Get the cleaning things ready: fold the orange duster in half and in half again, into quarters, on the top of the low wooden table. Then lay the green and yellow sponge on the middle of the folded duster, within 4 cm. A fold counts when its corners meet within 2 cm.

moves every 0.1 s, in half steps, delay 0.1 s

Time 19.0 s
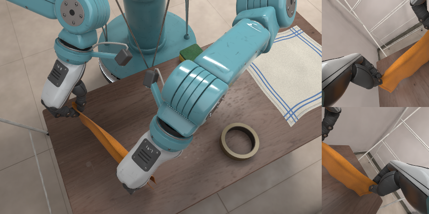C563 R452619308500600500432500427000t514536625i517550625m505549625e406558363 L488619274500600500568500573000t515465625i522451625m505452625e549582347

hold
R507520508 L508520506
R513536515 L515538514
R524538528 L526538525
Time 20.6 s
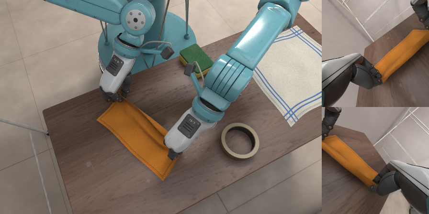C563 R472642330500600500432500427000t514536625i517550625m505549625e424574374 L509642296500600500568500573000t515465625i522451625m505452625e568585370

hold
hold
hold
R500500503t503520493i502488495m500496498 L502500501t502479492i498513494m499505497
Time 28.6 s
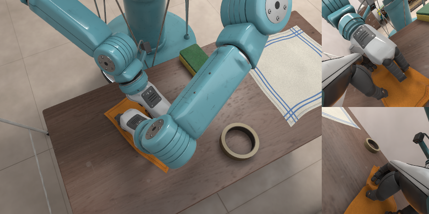C563 R497646315500600500572500431028t515521625i521563626m504563625e425568369 L485643303500600500572500430069t515495625i521411626m504411625e540576337

Rt500508500i500494500m500495500
Rt500508499i500493499m500495500
Rt500509499i500492499m500495500
R497506500t501504499i500493499m500495500
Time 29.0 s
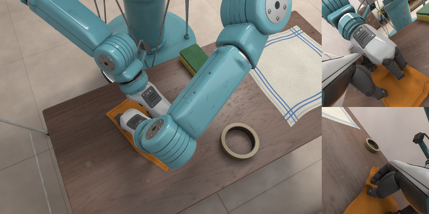C563 R497646315500600500572500431016t515527625i521558626m504557625e425568369 L485643303500600500572500430069t515495625i521411626m504411625e540576337

Ri500493499m500494499
Ri500494499m500494500
Ri500494499m500494500
Rt500503500i500496499m500497500
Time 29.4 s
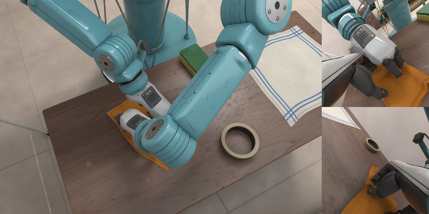C563 R497646315500600500572500431008t515528625i521551626m504552626e425568369 L485643303500600500572500430069t515495625i521411626m504411625e540576337

R497508500t501512498i499494498m501497498
Rt502520495i499490496m501495497
R496508502t503526492i498487494m501493496
Ri498487494m500493497
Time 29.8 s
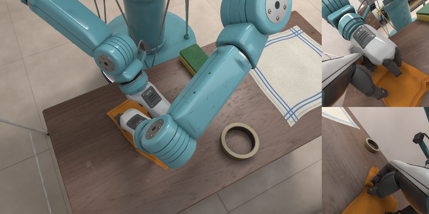C563 R497646315500600500572500431003t514530625i521547625m504549625e426568369 L485643303500600500572500430069t515495625i521411626m504411625e540576337

hold
Rt503524492
Rm501493496
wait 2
R497498500 L500506500
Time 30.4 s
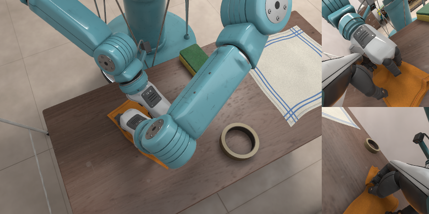C563 R497646315501600500572500431002t513531625i521547624m503548625e425568369 L485643303500600500572500430069t515495625i521411626m504411625e540576337

R497488500 L502510501
R498480499 L503512502
R498478499 L503510502
R500486500 L502506501
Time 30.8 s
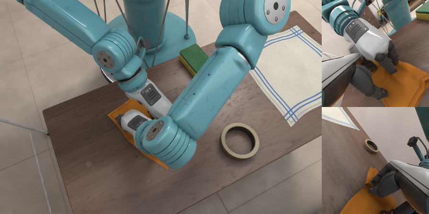C563 R497643315500600500572500431001t513531625i521547624m503548625e423567369 L485645303500600500572500430069t515495625i521411626m504411625e540576337

R500494500
hold
hold
L496498505492500494500t500498500i500501500m500503500
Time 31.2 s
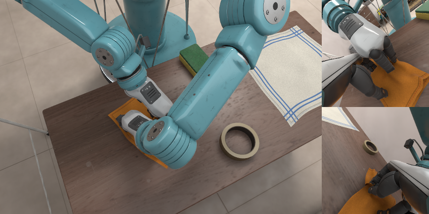C563 R496642315500600500572500431001t513531625i521547624m503548625e422567368 L485645304500600500572500430069t515495625i521411626m504411625e539576338

L494494508485500486500t500496500i500503500m500505500
L494492511482500484500m500505500
L494494508485500486500t500496500i500503500m500505500
L496496505492500491500t500497500i500503500m500505500
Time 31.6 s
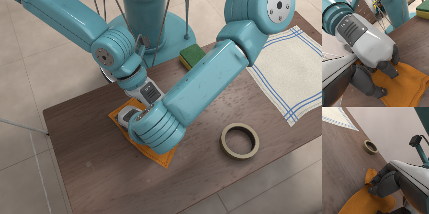C563 R496642315500600500572500431001t513531625i521547624m503548625e422567368 L485644305509599490571487431062t515492625i521413626m504416625e542577339

L499498502t500497500i500504500m500505500
Lt500496500i500504500m500505500
Li500504500m500505500
Lt500496500i500504500m500505500
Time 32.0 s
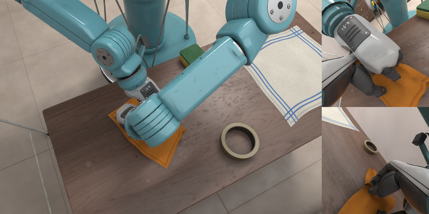C563 R496642315500600500572500431001t513531625i521547624m503548625e422567368 L485644305512599488571483431053t515488625i521418626m504422625e543577339

Lt500496500i500505500m500505500
Lt500496500i500505500m500505500
Lt500496500i500505500m500505500
Lt500496500i500506500m500505500
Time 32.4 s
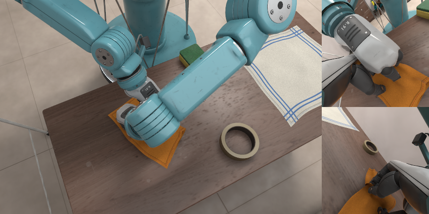C563 R496642315500600500572500431001t513531625i521547624m503548625e422567368 L485644305512599488571483431043t515484625i521423626m504428625e543577339

Lt500495500i500506500m500505500
Lt500495500i500506500m500505500
Lt500495500i500506500m500505500
Lt500494500i500507500m500505500
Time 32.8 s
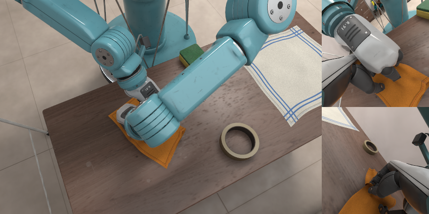C563 R496642315500600500572500431001t513531625i521547624m503548625e422567368 L485644305512599488571483431031t515478625i521431626m504434625e543577339

Lt500494500i500507500m500505500
Lt500494500i500507500m500505500
Lt500494500i500507500m500506500
Lt500494500i500507500m500506500
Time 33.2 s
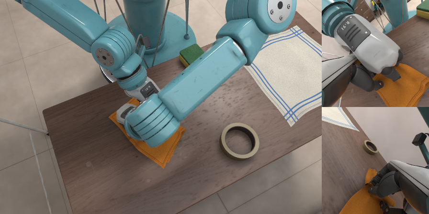C563 R496642315500600500572500431001t513531625i521547624m503548625e422567368 L484644305512599488571483431017t515472625i521439626m504440626e543577339

Lt500494500i500507500m500506500
Lt500494499i500507499m500506499
Lt500493499i500508498m500506499
Lt500493499i500507498m500506499
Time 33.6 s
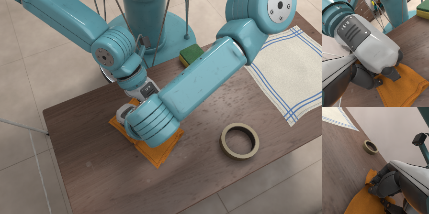C563 R496642315500600500572500431001t513531625i521547624m503548625e422567368 L484644305512599488571483431004t515466625i521447626m504448625e543577339

Lt500498500m500505500
Lt500493498m500502499
Lt501484495i498510496m501505497
Lt502476492i498514494m501507496
Lt502476492i498515494m501508496
hold
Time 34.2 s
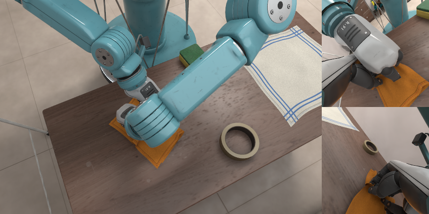C563 R496642315500600500572500431001t513531625i521547624m503548625e422567368 L484644305512599488571483431001t516465625i521448626m504449626e543577339

Lt502477491
Li500516493
Li500516493
hold
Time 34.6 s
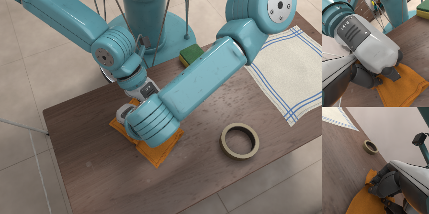C563 R496642315500600500572500431001t513531625i521547624m503548625e422567368 L485644305512599488571483431001t516465625i522449626m505449626e543577339

Lt501475491i493513494m500510495
R500498500 L500496500
R500486500498502499500 L501482498505500504500
R499474502495502496500 L501468498509500507500
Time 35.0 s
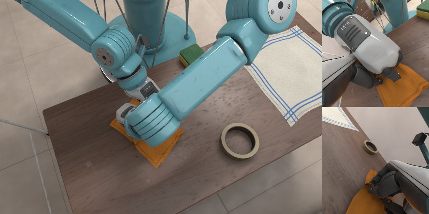C563 R496642315500600500572500431001t513531625i521547624m503548625e422567368 L485643305511599489571484431001t516466625i526450625m504449626e543577339

R499466502495500496500 L501462498511500511500
R499468502495500496500 L501464498510500510500
R500482500 L501478498506500505500
hold
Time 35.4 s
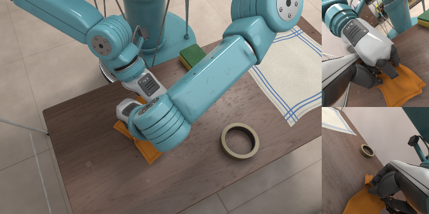C563 R496635315503600496571495430001t513531625i521547624m503549625e417566367 L485636305504600496572494431001t516465625i526450625m504449626e545575338

hold
hold
R502510501502500501500 L501510498502500501500
R500522500 L501520498502500504500
R500530500503500502500 L500524500504500505500
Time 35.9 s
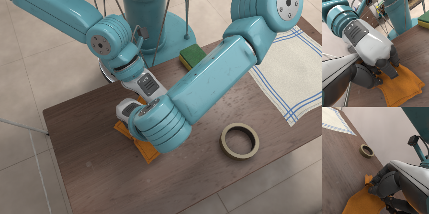C563 R496636315503600497572496430001t513531625i521547624m503549625e417566367 L485636305504600497572495431001t516465625i526450625m504449626e544575338

R500530500505500504500 L500522500505502504500
R503528500 L500524500505502504500
R500526500503500502500e520514513 L501522498502500504500
R500516500 L501514498
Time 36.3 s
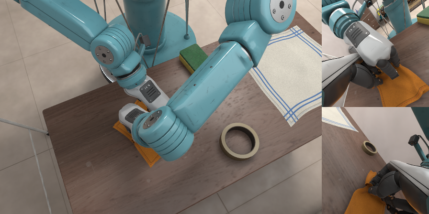C563 R496642315501600499572499430001t513531625i521547624m503548625e422567368 L485641305501600500571499430001t516465625i526450625m504449626e542576338

R500506500
hold
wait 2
Rt504521493i499489495m501494497
Rt503509497i500505501m500507500
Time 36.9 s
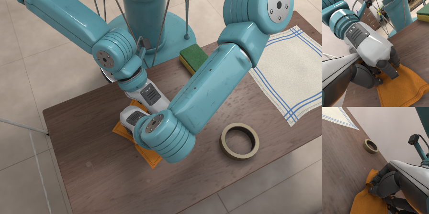C563 R496644315500600500572500430001t513532625i521547624m503548625e423568369 L485643305500600500572500430001t517465625i526450625m504449626e541577338

Rt502491500i501524503m500525502
Rt501481500i501534502m501526501
Rt501477500i499525499m501519499
Rt500487500i498514498m501512499
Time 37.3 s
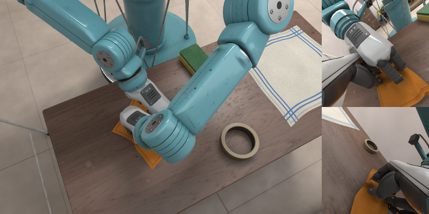C563 R496644315500600500572500430027t515525624i523567627m504569627e423568369 L485643305500600500572500430001t516465625i526450625m504449626e541577338

Rt500496500i498504499
R500500500m500504500
hold
hold
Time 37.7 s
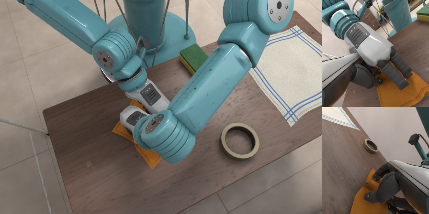C563 R496644315500600500572500430052t515513624i521580626m504580625e423568369 L485643305500600500572500430001t516465625i526450625m504449626e541577338

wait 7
R503500500
hold
R503500500
R501500498
hold
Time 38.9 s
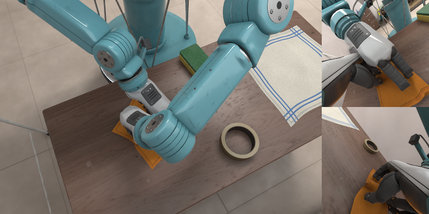C563 R497644315500600500572500430052t515513625i521580626m504581625e424568369 L485643305500600500572500430001t516465625i526450625m504449626e541577338

hold
R502500497t500502500i500498500m500498500
R505500496t500506500i500495500m500495500
R506500495i500495500
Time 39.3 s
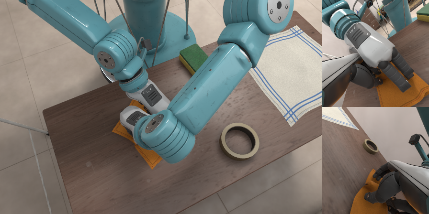C563 R497644314500600500572500430050t515514625i521579626m504580625e424568369 L485643305500600500572500430001t516465625i526450625m504449626e541577338

R504502495t500505500i500495500m500495500
R502504497t500502500m500499500
R500506500t500508499i500494499m500497500
R500508500t500501500i500498500m500499500
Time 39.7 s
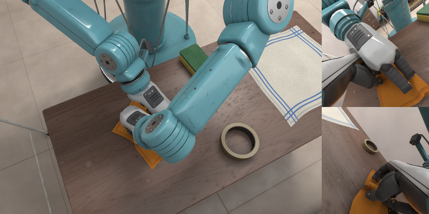C563 R498644314500600500572500430040t515519625i521573626m504575625e426568369 L485643305500600500572500430001t516465625i526450625m504449626e541577338

R500508500t500506499i500494499m500497499
Rt500510498i500492499m500495499
R500502500t500507499i500494499m500496500
Rt500503500i500498500
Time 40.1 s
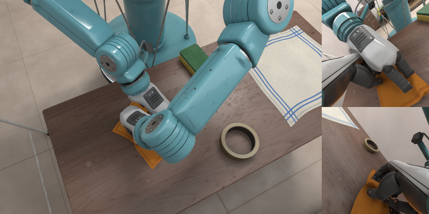C563 R498645314500600500572500430025t515528623i521565625m504570624e427568370 L485643305500600500572500430001t516465625i526450625m504449626e541577338

Rt500499500m500498500
Rt500498500
hold
R500504500t500498501
R500506500t500498501i500501500
R500508500
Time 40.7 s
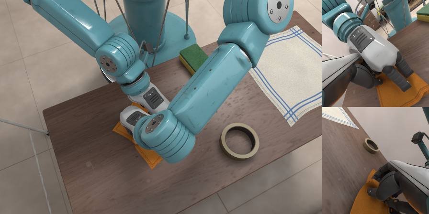C563 R498646314500600500572500430024t515527623i521565625m504568625e427568370 L485643305500600500572500430001t516465625i526450625m504449626e541577338

R500508500
R500508500t500499500
Rm500500501
hold
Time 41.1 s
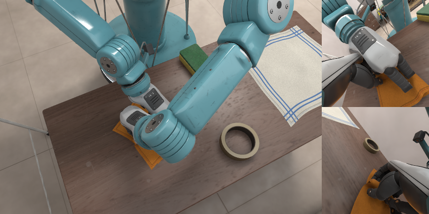C563 R498646314500600500572500430026t515526624i521566625m504568624e429568370 L485643305500600500572500430001t516465625i526450625m504449626e541577338

hold
Rt501503500i500499500
Rt501509498i500495499m500498499
Rt502516496i500490498m500496499
R497506500t502518495i500489497m500495498
Rm500496499
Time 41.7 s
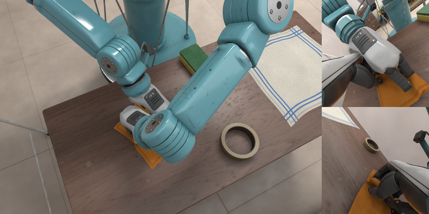C563 R498647314500600500572500430010t516536622i521559623m504564624e429568370 L485643305500600500572500430001t516465625i526450625m504449626e541577338

Ri500495498m500496499
Rt500506498i500495499m500497500
Rt500507498i499494498m500497500
Ri499493498
R499502502t501508498i499492498m500497500 L500500500
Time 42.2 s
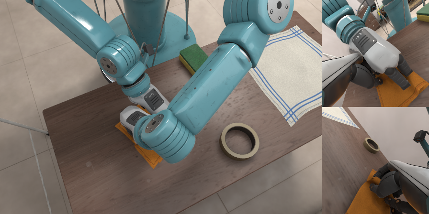C563 R498647314500600500572500430002t516541621i521557623m504560623e429568370 L485643305500600500572500430001t516465625i526450625m504449626e541577338

R499488502498500499500i500492498 L500488500
R497472500497500498500t501509497m500496499 L499474502498500496500
R498460499495500496500t501510497i500491497m500496499 L497464500496500495500
R500460500495500496500i500490497m500496499 L498464499496500495500
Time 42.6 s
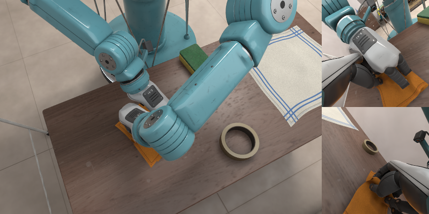C563 R498643314502600499572498430002t516541621i521556624m504558624e425568369 L485639305501600499572498430001t516465625i526450625m504449626e543576338

R500472500497500498500t501511496m500496499 L500476500498500496500
Rt501512496 L500490500
R500498500i499489496m500495499
hold
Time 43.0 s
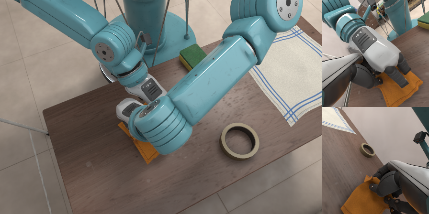C563 R498638314503600496572495430001t517540622i522556625m504558624e421567368 L485635305504600497572495430001t516465625i526450625m504449626e544575338

Rt501513495m500495498
Rt501514495i498488496m500495498
R500494500498498499500 L501494498498500499500
R501478498495498494500i499488495m500495498 L502478497494500495500
R501464496489500489500i500487495m500494498 L505466494489500489500
R501464496483500482500t501515494 L503466492483500482500
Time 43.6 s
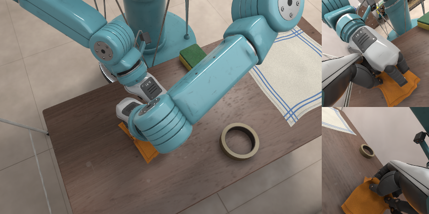C563 R498636313505600495572493431001t516540623i520555625m504557625e419567368 L485633305505600496571493430001t516465625i526450625m504449626e545575337

R501472496478500476500 L503472492479500478500
R502476494475500473500m501494497 L505478491474500475500
R505478494474500472500t501516494e485564559 L506480489474500472500
R506482489474500472500e508580582 L503482490474500472500
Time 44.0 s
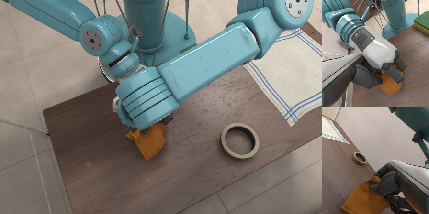C563 R499629312520596480569472434001t516540623i522555625m504556625e411572372 L486627302520596480569472433001t516465625i526450625m504449626e547572335

R503486487472500474500e520568579 L503484490475500473500
R504486485472502474500e522544557 L504484488475500473500
R505486486476502476500e516524535 L506488489477500477500
L502494494487500487500
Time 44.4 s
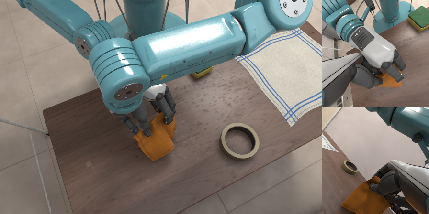C563 R501625308539584463561446442001t517540623i522556626m504556625e413585386 L488623299539585463561447441001t516465625i526450625m504449626e544570333

L501498498
R502500501498500499500
L500500500500500500500
hold
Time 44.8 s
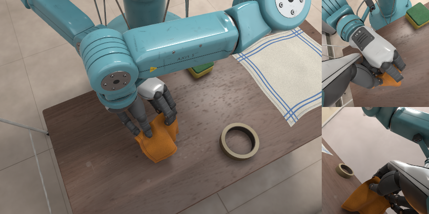C563 R502624307543580458557439445001t517540623i522556626m504556625e415586388 L489622298543580458557440444001t516465625i526451625m504449626e543570332

hold
hold
hold
hold
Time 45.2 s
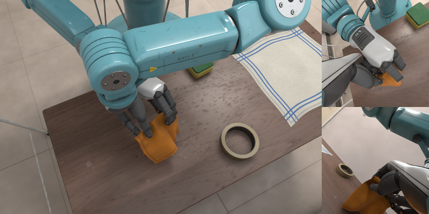C563 R502624307543579457557439445001t517540623i522556626m504556625e415586388 L489622298543580458557440444001t516465625i526450625m504449626e543570332

hold
hold
hold
hold
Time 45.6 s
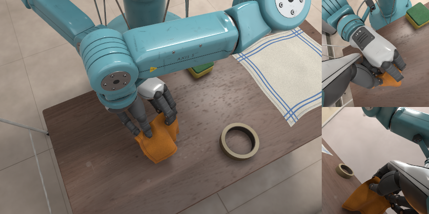C563 R502624307543579458557439445001t517540623i522556626m504556625e415586388 L489622298543580458557440444001t516465625i526450625m504449626e543570332

hold
hold
hold
hold
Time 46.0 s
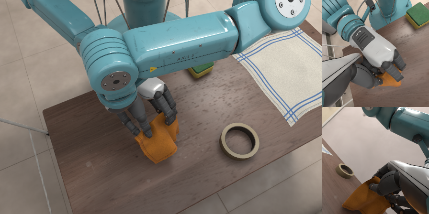C563 R502624307543579458557439445001t517540623i522556626m504556625e415586388 L489622298543580458557440444001t516465625i526450625m504449626e543570332

hold
hold
hold
hold
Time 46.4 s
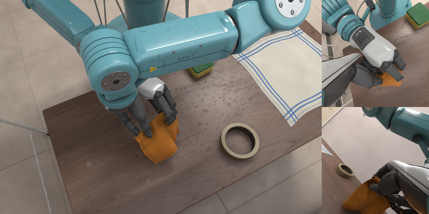C563 R502624307543579458557439445001t517540623i522556626m504556625e415586388 L489622298543580458557440444001t516465625i526450625m504449626e543570332

hold
hold
hold
hold
R487506513502500501500 L487506513497500498500
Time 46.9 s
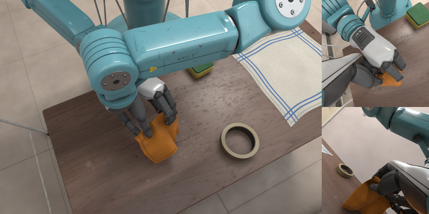C563 R502624307543579458557439445001t517540623i522556626m504556625e415586388 L489622298543580458557440444001t516465625i526450625m504449626e543570332

R474512523503500502500 L475512526496500495500
R466514532505500504500 L466514534495500494500
R467512533504500505500 L464514533494500495500
R467516533504500505500 L466516534495500496500
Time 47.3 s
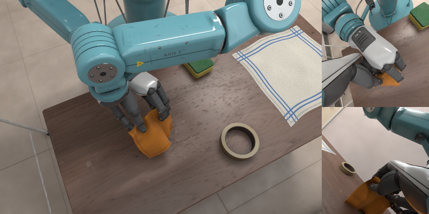C563 R497626312542581459558441444001t517540623i522556626m504556625e410588392 L484624302546578456556437446001t516465625i526451625m504449626e539572333

R466518532506500505500 L466518534
R467522533509500507500 L467522533
R468522531508500509500 L466524532
R470524530510500510500 L468524531
